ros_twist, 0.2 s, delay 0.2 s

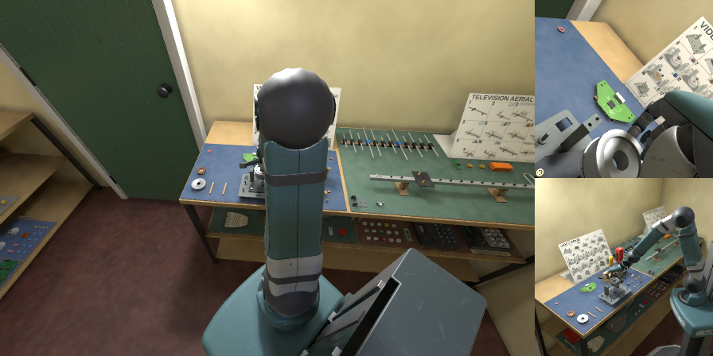R 443 -266 115, 1 -1 -100, 80 -60 1, 37, tips 15 11 115, 16 81 114, 7 45 63. Base. Head -43 49. Camera -3 120 735, 49 -45 -75, -68 -73 0

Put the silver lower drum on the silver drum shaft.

twist: {linear: {x: 0.000, y: -0.001, z: -0.083}, angular: {x: 0.00, y: 0.00, z: 0.00}}
gripper: {position: 0.021}
thumb: {thumb_x: 0.000, thumb_y: 0.000, thumb_z: 0.000}
index: {index_x: 0.000, index_y: 0.000, index_z: 0.000}
middle: {middle_x: 0.000, middle_y: 0.000, middle_z: 0.000}
cmd_vel: {linear: {x: 0.000, y: 0.000}, angular: {z: 0.00}}
head: {pan: 0.00, tilt: 0.00}
